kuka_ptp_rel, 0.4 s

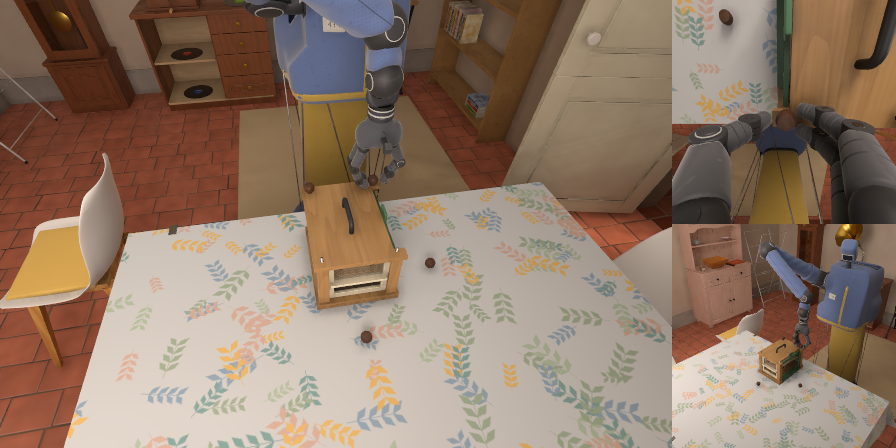R joints 123 17 -124 126 -53 12 -74, 596 -11 199, -1 0 -100, -4 -100 0, 32, tips 0 -28 176, 15 26 178, -15 27 178. Torso joints 669. Base. Camera 1288 -224 785, -67 11 -73, 16 99 0

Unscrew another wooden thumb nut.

PTP_REL {A1 -2.19, A2 1.41, A3 2.67, A4 -0.12, A5 -3.19, A6 -0.81, A7 40.22}
GRIP(31.7)
